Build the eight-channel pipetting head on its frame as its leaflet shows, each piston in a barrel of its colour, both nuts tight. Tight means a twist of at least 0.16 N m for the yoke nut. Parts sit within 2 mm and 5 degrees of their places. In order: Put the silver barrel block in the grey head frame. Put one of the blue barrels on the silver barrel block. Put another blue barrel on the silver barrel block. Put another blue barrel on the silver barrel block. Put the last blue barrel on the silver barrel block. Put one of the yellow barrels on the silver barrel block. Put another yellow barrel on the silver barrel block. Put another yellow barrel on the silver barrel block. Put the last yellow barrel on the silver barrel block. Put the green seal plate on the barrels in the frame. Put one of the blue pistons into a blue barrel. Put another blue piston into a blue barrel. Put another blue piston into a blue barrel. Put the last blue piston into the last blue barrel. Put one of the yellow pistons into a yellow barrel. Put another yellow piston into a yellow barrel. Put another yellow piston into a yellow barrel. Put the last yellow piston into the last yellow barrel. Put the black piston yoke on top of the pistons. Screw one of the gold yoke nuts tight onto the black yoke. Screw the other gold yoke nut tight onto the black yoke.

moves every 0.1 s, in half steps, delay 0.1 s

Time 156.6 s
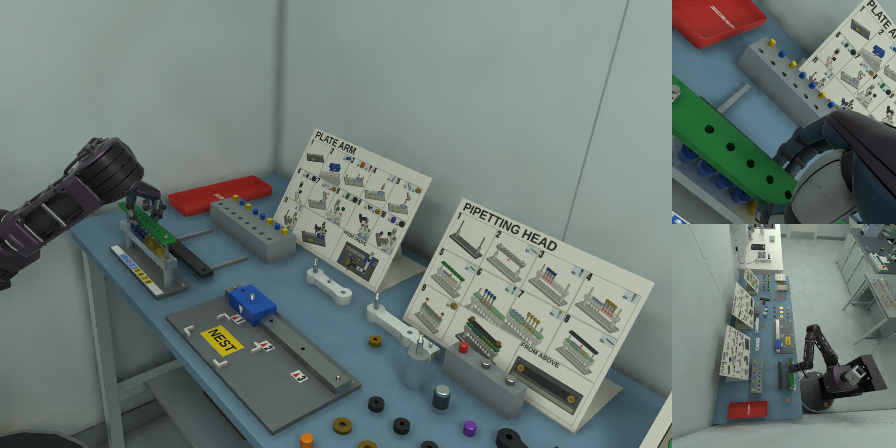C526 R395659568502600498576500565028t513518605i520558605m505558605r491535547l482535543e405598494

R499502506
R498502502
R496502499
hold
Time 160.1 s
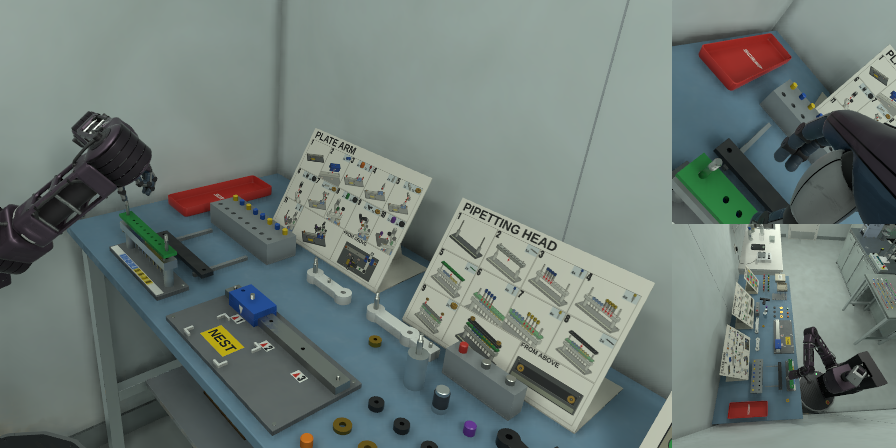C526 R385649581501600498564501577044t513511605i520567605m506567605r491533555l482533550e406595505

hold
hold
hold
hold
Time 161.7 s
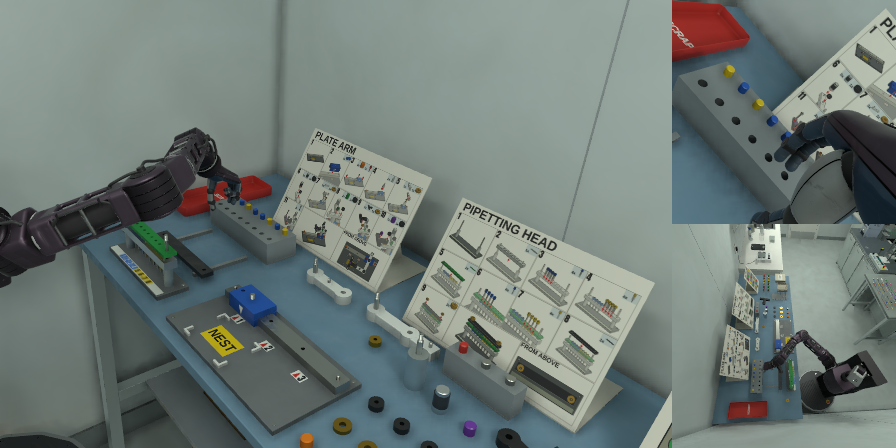C526 R438659596500600499564501577044t513511605i520567605m506567605r491533555l482533550e418614509

R615520530502502498500
R609518530502502498500
R591514525502502498500
R570512522
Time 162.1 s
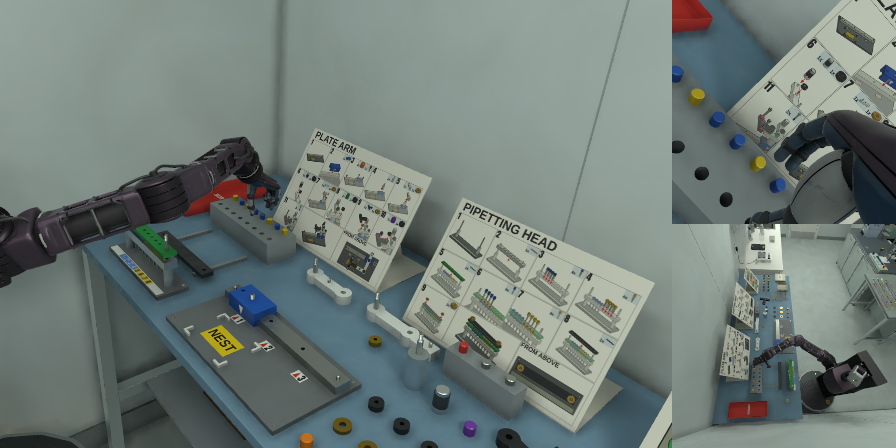C526 R461663601499600499565501576044t513511605i520567605m506567605r491533555l482533550e419621520

R537504513
R511500506
hold
hold
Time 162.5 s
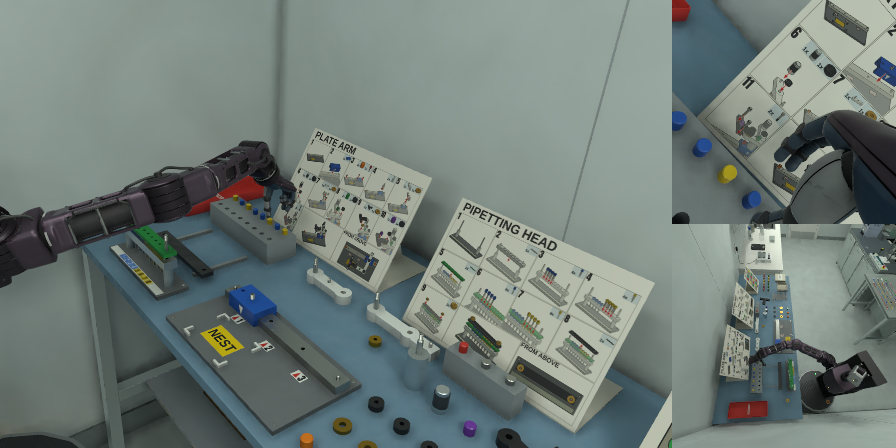C526 R468665603500600500565500576044t513511605i520567605m506567605r491533555l482533550e419625528

hold
hold
R496496501
R496494501
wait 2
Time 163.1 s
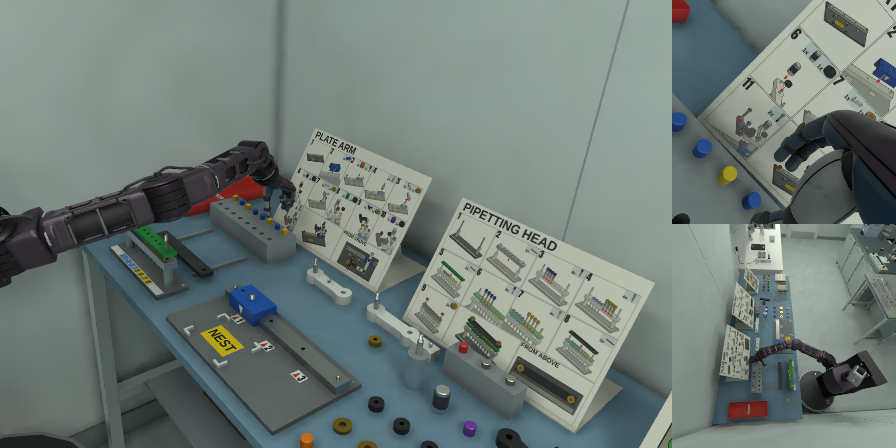C526 R468664604500600500565500576044t513511605i520567605m506567605r491533555l482533550e418625528

hold
R498512500t500505500i500495500m500495500
R498524498
R499532496500502500500t500505500i500495500
R501532496t500505500i500495500m500496500
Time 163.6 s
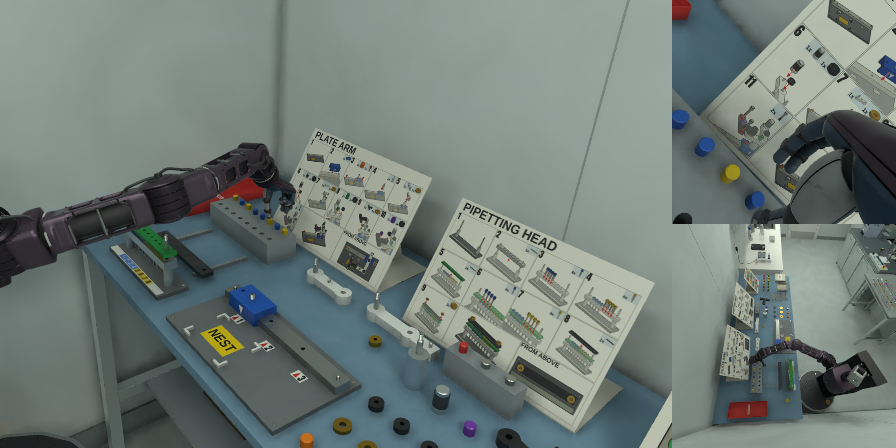C526 R468667604500600500565500576038t513514605i520564605m506564605r491533555l482533550e419626528

R498532498t500504500i500495500m500496500e503508496
R498528498t500504500m500496500
R498516498t500504499m500499500
Rt500511498i499495499m499495499r500501498l500500498
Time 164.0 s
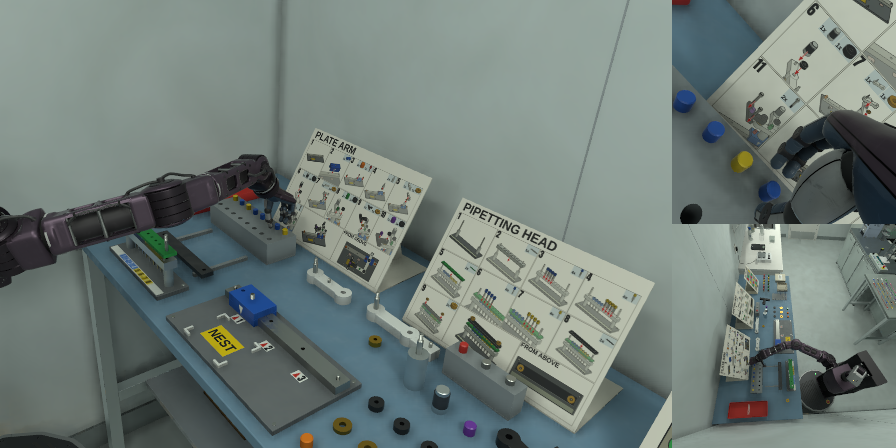C526 R468673603500600500566500575028t513518605i520559605m506559605r491533555l482533550e420628527

Rt500503499i500498500m500499500r500501500l501500500
Rt500507498i500496499m500496499r500500499l500500499
Rt500495501i500503501m500502501r500500501l500500501
hold
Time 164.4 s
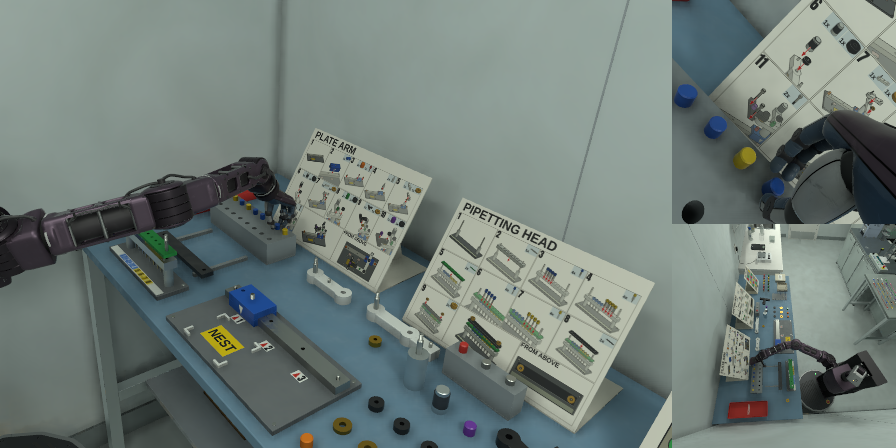C526 R468674603500600500566500575017t513526603i520555605m505556604r492534554l482533549e420628527

Rm500502501r500500501
R496498497i500501500
hold
hold
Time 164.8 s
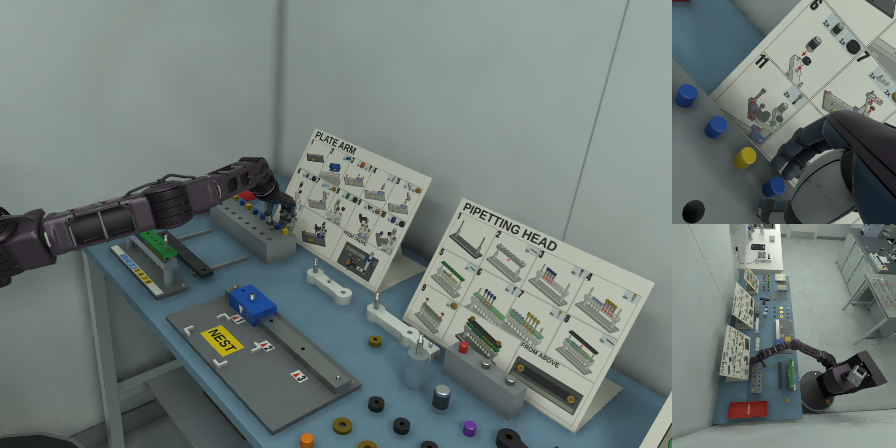C526 R468674603500600500566500575025t513520604i520558606m505558605r492534555l482533550e420628526

hold
Rt500505500i500494500m500495500
hold
Rt500505500i500494500m500495500
Rt500504500i500494500m500495500
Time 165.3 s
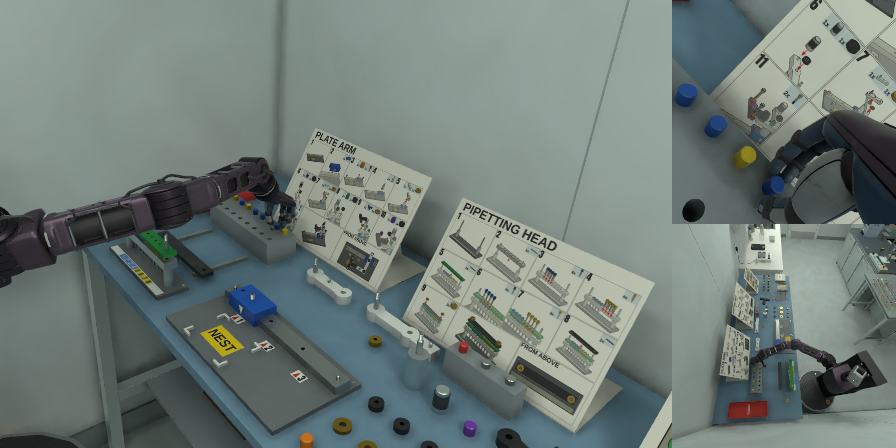C526 R468674603500600500566500575016t513525604i520553606m505554605r492534555l482533550e420628527

Rt500504500i500494500m500495500
Rt500504500i500494500m500495500
Rt500504500i500493500m500495500
Rt500501500i500498500m500498500
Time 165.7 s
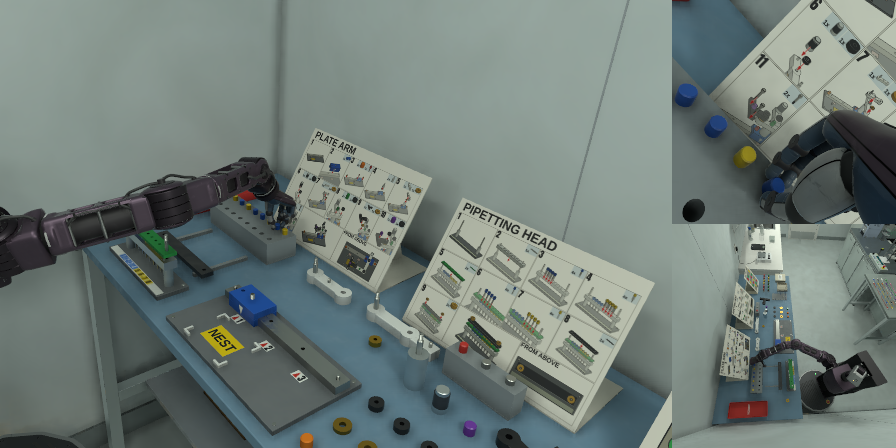C526 R468674603500600500566500575009t513527605i520548606m505549606r492534555l482533550e420628527

Rt500504499i499497499m500499499r500500499l501500499
Ri499498498r500500498
R498488500i500499499l500500498
R498468500i500500499r500500498
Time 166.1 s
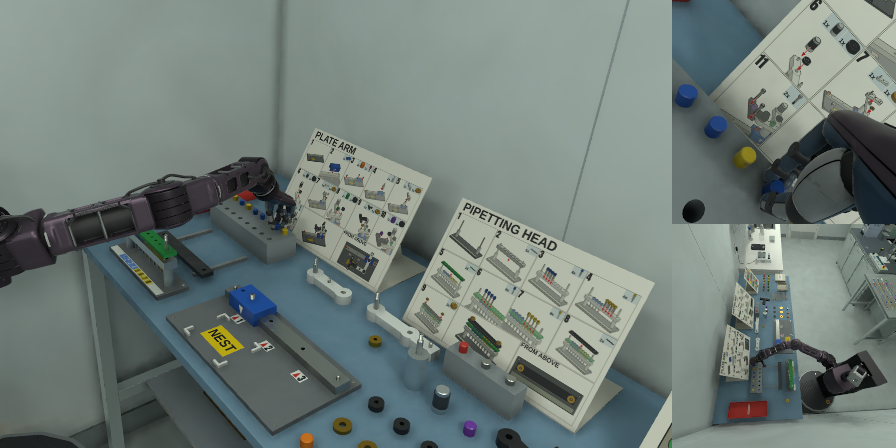C526 R468674603500600500566500575008t512526605i520545606m505548605r492534554l482533549e420628527

R493448495
R484434488
R473440478
R462464468
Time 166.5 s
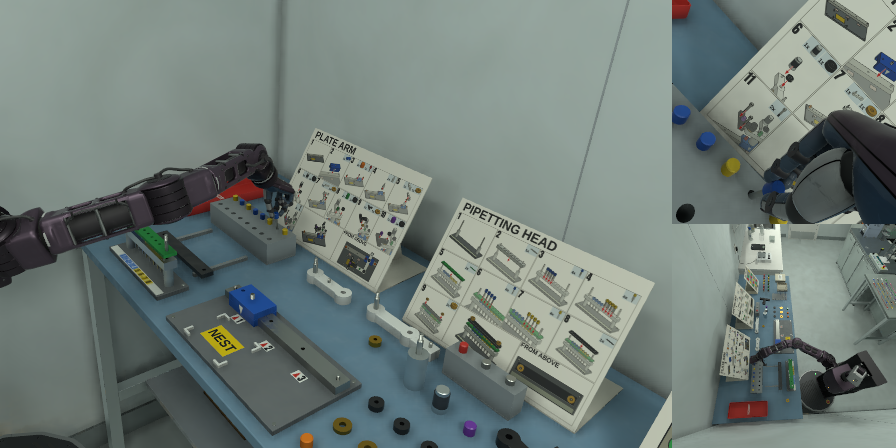C526 R467664601500600500566500575008t512526605i520545606m505549605r492534553l482533548e419625525

R464486469e505480450
R478496481
hold
Rt502504499i500501499m500498499
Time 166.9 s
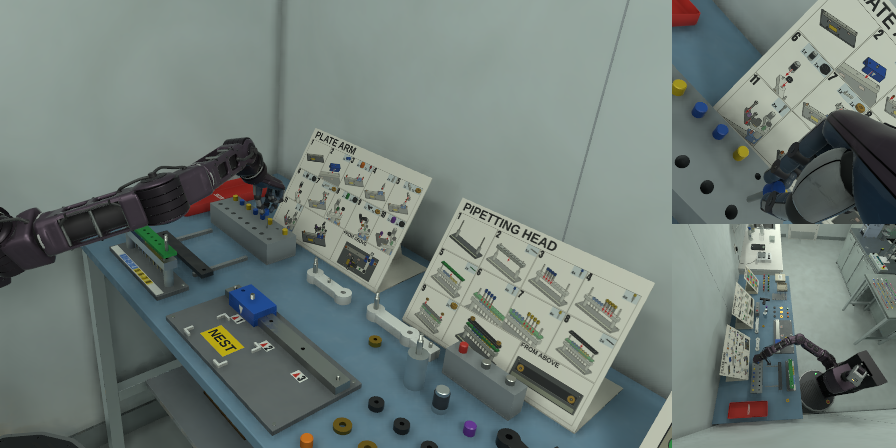C526 R462661597500600500566500575008t512526605i520545606m505549605r492534553l482533548e420620517

hold
R494496499
R475494490500502500500
R452490481500504500500
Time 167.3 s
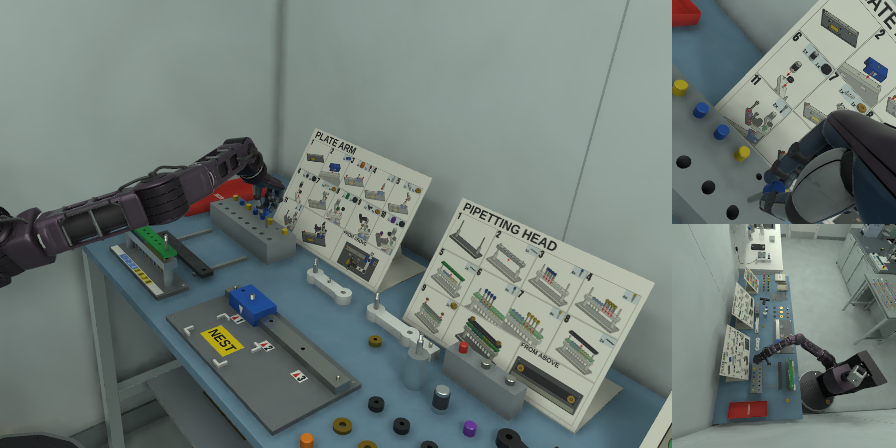C526 R461661597500600500566500575008t513526605i519545606m506549605r492534553l482533548e420620517

R425484471500504500500
R408480465500504500500
R401478460500506500500e494478445
R399480459500506500500
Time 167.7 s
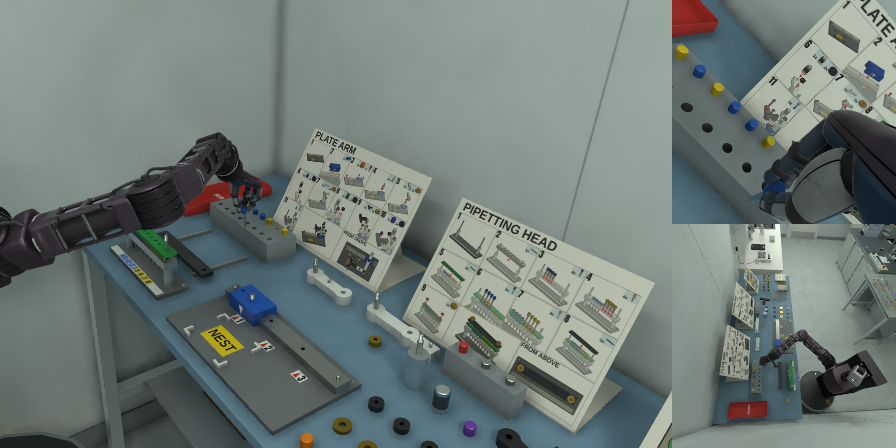C526 R446658591500600500568499573008t513526605i519544606m506549605r492534553l482533548e420617508

R397480459500506502500
R396480461498506502500
R398478461498506502500
R398478461498506502500e485472480
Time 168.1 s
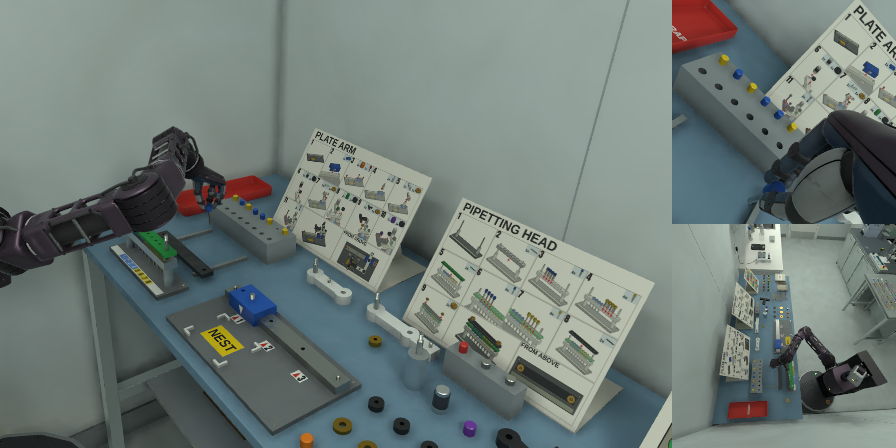C526 R426654583501600501572499570008t513526605i519544606m506549605r492534553l482533548e418614499

R396480461500506502500e476456481
R395480459498506502500e472450486
R395480459498504502500e471452492
R402486464498504500500e464448495
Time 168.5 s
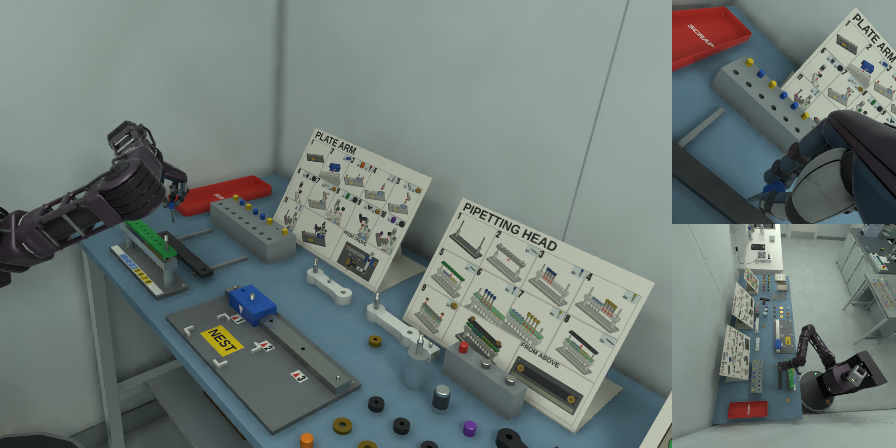C526 R406650575501600501574499567008t513526605i519544606m506549605r492534553l482533548e414607495

R427506474e472458500
R454524483498504502500
R481522493
hold
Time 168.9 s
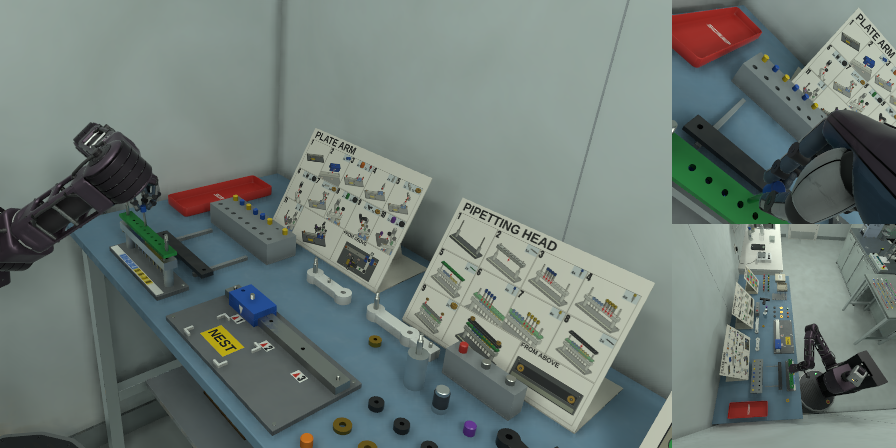C526 R393652570501600500576499565008t513526605i519544606m506549605r492534553l482533548e409599495

hold
hold
R496500501
hold
hold
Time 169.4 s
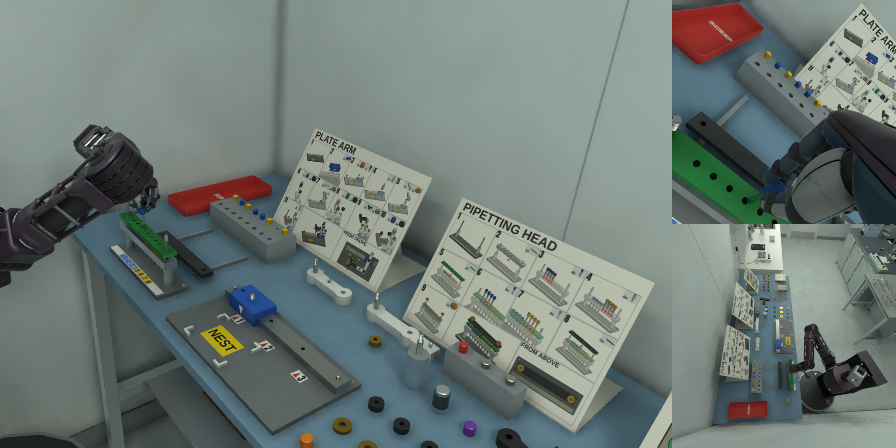C526 R393653570500600500576500565008t513526605i519544606m506549605r492534553l482533548e409599496

R496500501
R495500503500498500500
hold
R498504502
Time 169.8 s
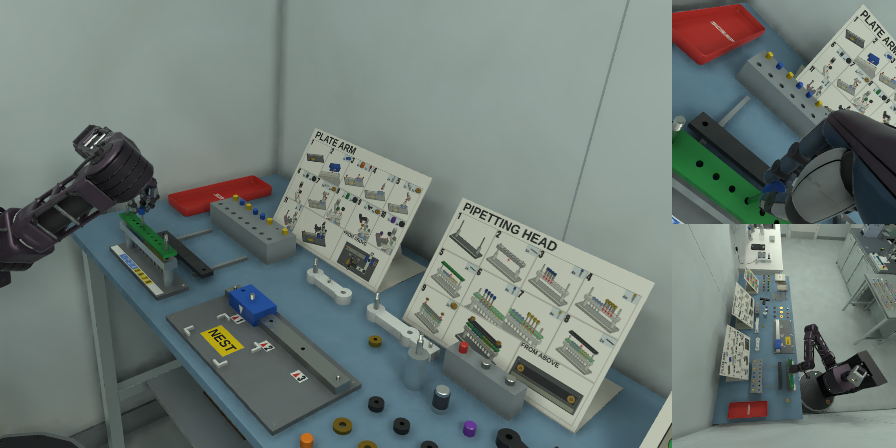C526 R392653570500600500576500565008t513526605i519544606m506549605r492534553l482533548e409599496

R498510500
R498512500
hold
hold
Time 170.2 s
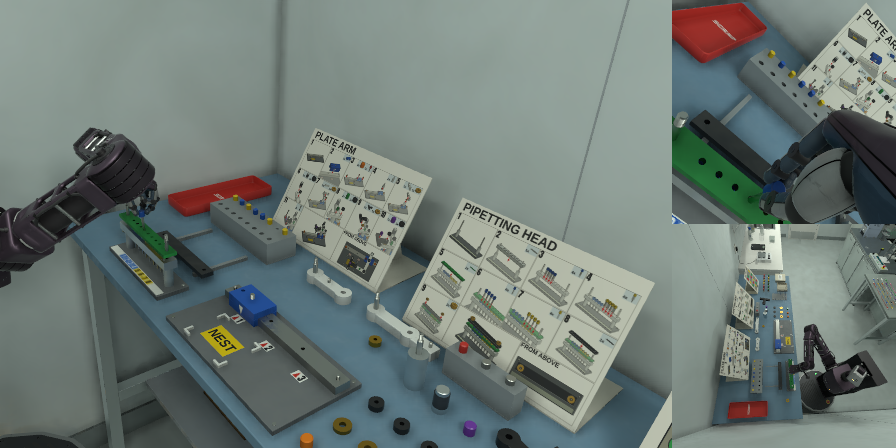C526 R392655570500600500576500565008t513526605i519544606m506549605r492534553l482533548e410599497

hold
Rt500505499i500501499m500499500
hold
R500500502
Ri501501499
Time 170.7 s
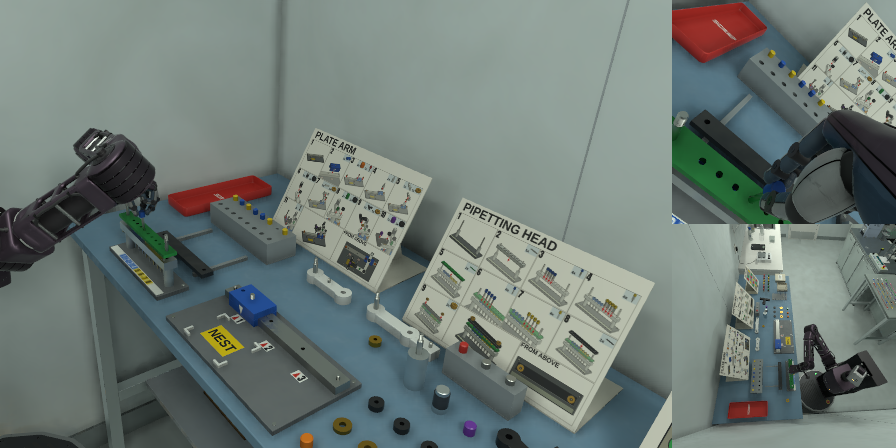C526 R392655570500600500576500565008t513526605i519544606m506549605r492534553l482533548e410599497

hold
hold
R500512502i500502499
R500524502
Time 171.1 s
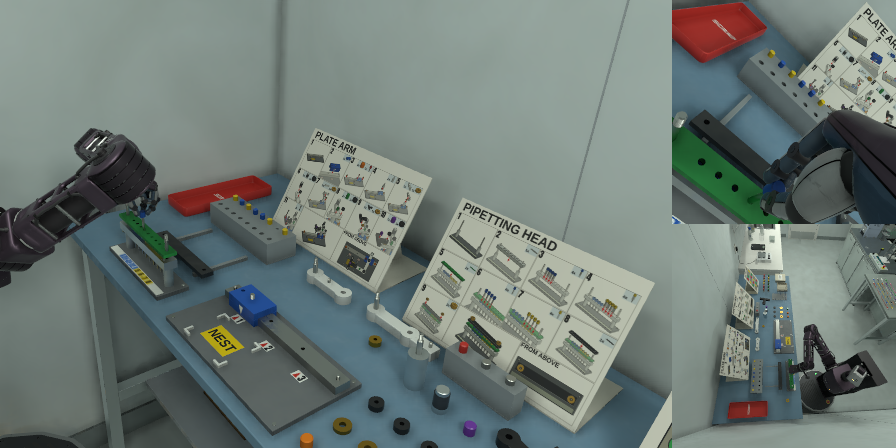C526 R393655570500600500576500565007t512527605i520544606m506549605r492534553l482533548e410599497

R500536502
R500538502
R500532502
R500522502
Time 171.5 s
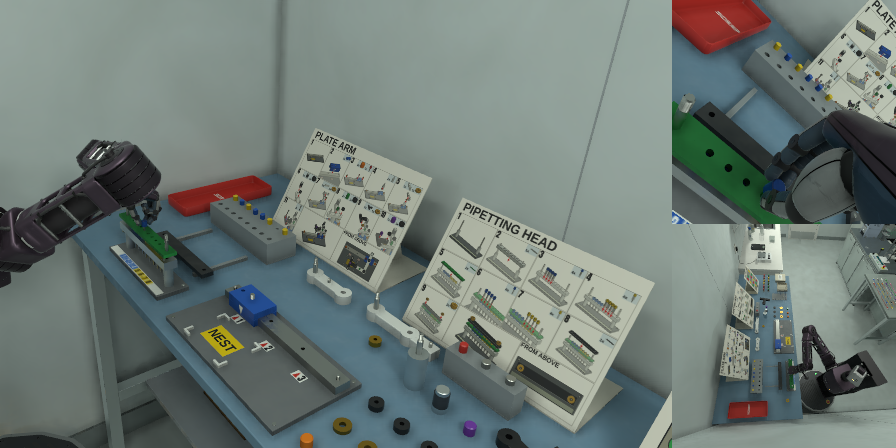C526 R393662570500600500576500565008t513527605i520547605m506550606r492534553l482533548e411602499

R498512500
hold
Ri500498500
hold
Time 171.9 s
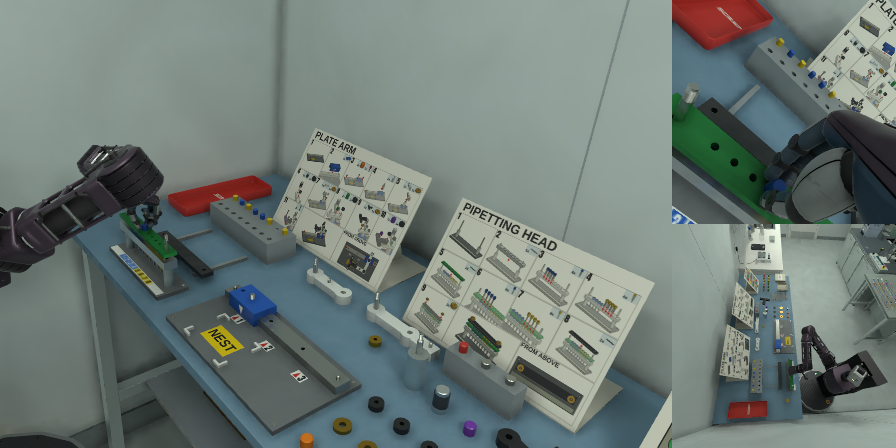C526 R393664570500600500576500565008t513528605i520546605m506549606r492534553l482533548e412603500

hold
Rt500502500i500499500m500499500
R500498502t499500500i500501500m500500501
R503478507t500498500i500503500m500502500
R514460512t500496500i500506500m500504500e490488484
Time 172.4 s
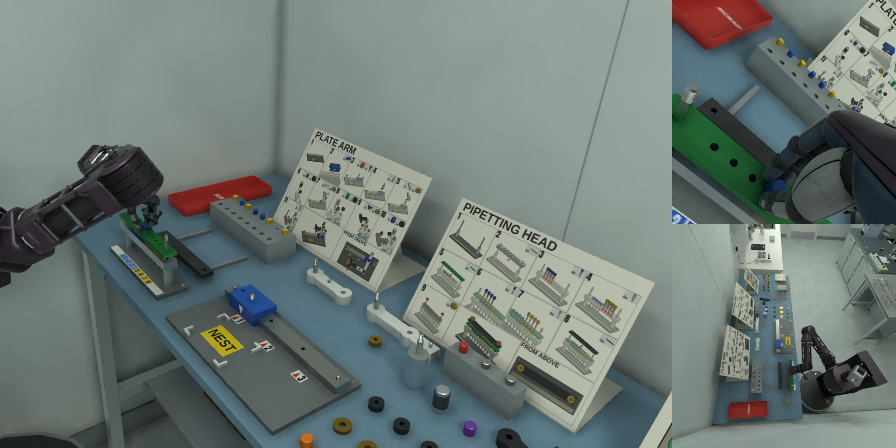C526 R393664570500600500576500565009t513527605i520546606m506550606r492534553l482533548e412603500

R542466532500498498500t500492499i500512500m500509499r500500501l500500501
R571488552500496498500r500500502
R588508565500494500500t500497500i500507500m500505500
R593514568500494500500m500501500l501500501e516524527
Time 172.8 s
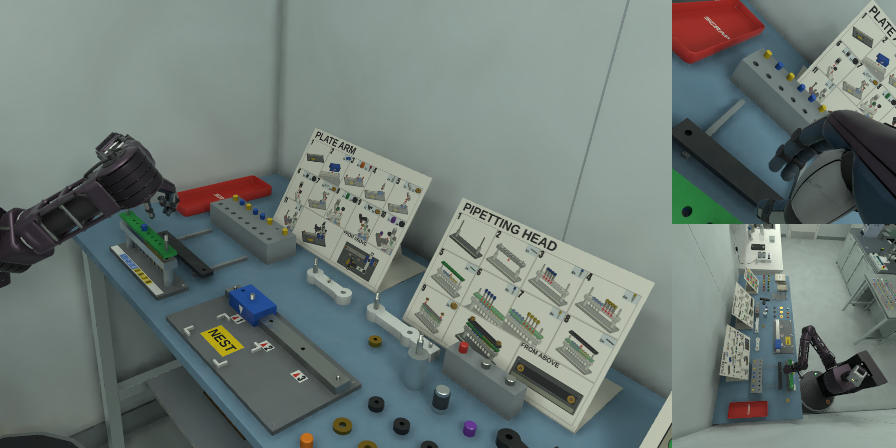C526 R403659578500600500575500567025t513519604i520557606m506558605r492534554l482533549e412603500

R591514567502494498500t500501500r500500501e517530535
R591512567502494498500e521538539
R591512567502494498500l500500501e524550544
R591514567500494498500
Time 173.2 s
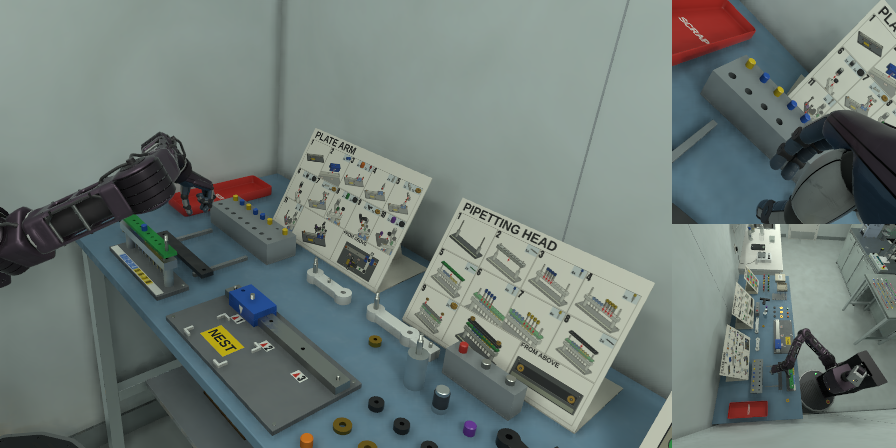C526 R422661591499600499572501570025t513520605i520558606m506558606r492534555l482533549e416609507

R589516567502494498500
R589514567502494498500
R591512567502494498500
R588514565502494498500
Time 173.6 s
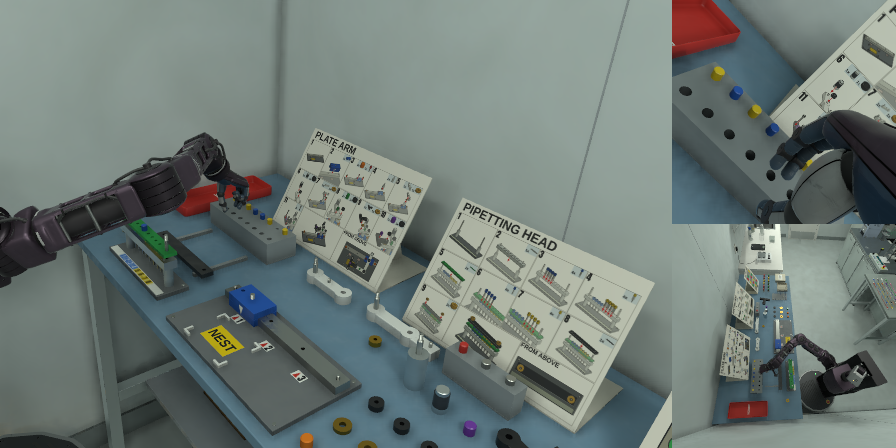C526 R441664605499600499569501573025t513520604i520558606m506558606r492534555l482533550e418616518

R579524558
R564534547500496498500
R538542530
R514544514e495522520
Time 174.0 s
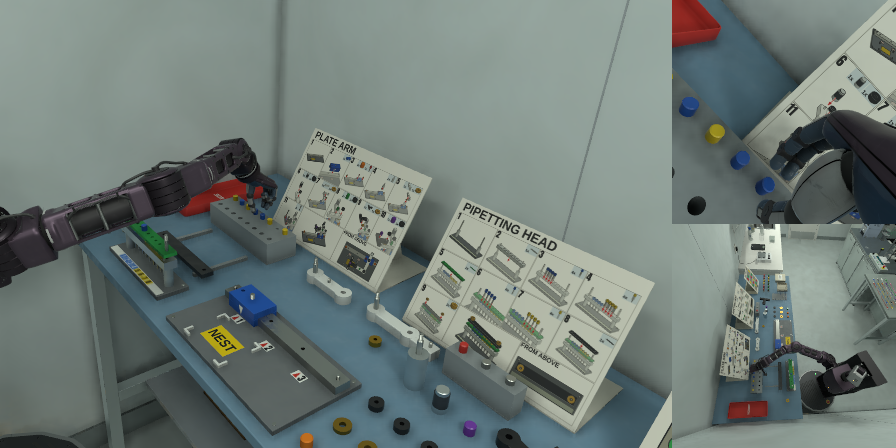C526 R456670615499600499566501575025t513520604i520558606m506558606r492534555l482533550e416624533

R500528502
R496508499502500498500
hold
hold
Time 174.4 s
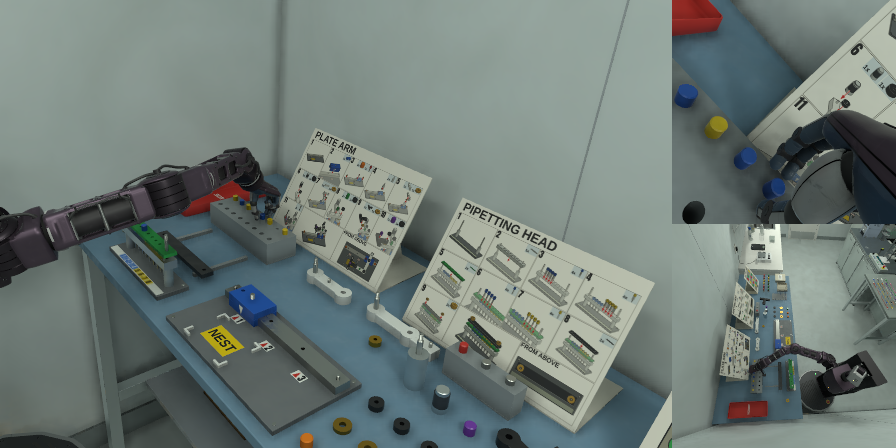C526 R457675616500600500566500575025t513520604i520558606m506558606r492534555l482533550e416627536

R498500500t500505500i500494500m500494500
hold
Rt500505500i500494500m500494500
Rt500504500i499493500m500494500
Rt500504500i500494500m500494500
